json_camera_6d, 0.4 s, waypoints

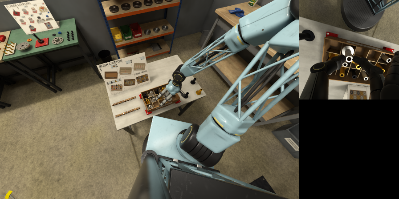R 178 -33 855, -5 46 89, -83 47 -29, 18, tips 0 -21 175, 30 126 156, 0 19 177, -30 128 154. Base. Head 13 65. Camera 886, 0 -43 -90
{"arm": {"position": [0.178, -0.033, 0.855], "rotation": [0.556, 0.751, -0.356, -0.830, 0.475, -0.293], "gripper": 0.018, "thumb": [0.000, -0.021, 0.175], "index": [0.030, 0.126, 0.156], "middle": [0.000, 0.019, 0.177], "ring": [-0.030, 0.128, 0.154]}, "base": [0.000, 0.000, 0.000], "head": [0.221, 1.130]}

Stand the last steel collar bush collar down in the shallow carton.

{"arm": {"position": [0.179, -0.029, 0.857], "rotation": [0.555, 0.752, -0.356, -0.830, 0.475, -0.292], "gripper": 0.003, "thumb": [0.000, -0.005, 0.168], "index": [0.030, 0.126, 0.156], "middle": [0.000, -0.004, 0.168], "ring": [-0.030, 0.128, 0.154]}, "base": [0.000, 0.000, 0.000], "head": [0.221, 1.130]}
